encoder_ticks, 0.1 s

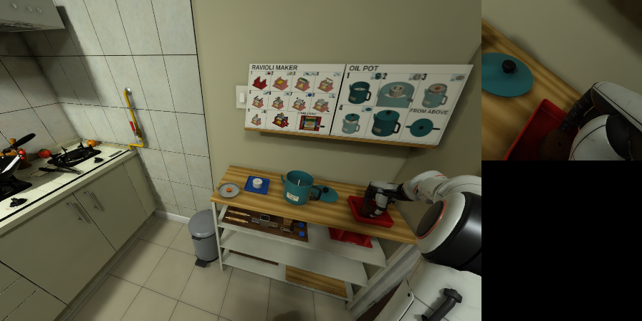R joints 37 21 94 25 42 -68, 645 -319 838, 3 0 -100, 100 -6 3, 28, tips 22 33 176, 22 101 178, 9 64 89, -15 60 80, -31 60 72. Torso joints 330. Camera 30 172 1419, 83 16 -53, 19 -98 0
2467,2288,3122,2332,2524,1274,28,22,33,176,22,101,178,9,64,89,-15,60,80,-31,60,72,330

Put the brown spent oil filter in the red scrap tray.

2467,2290,3124,2338,2519,1269,14,22,35,176,22,100,178,9,64,89,-14,60,80,-31,60,72,330
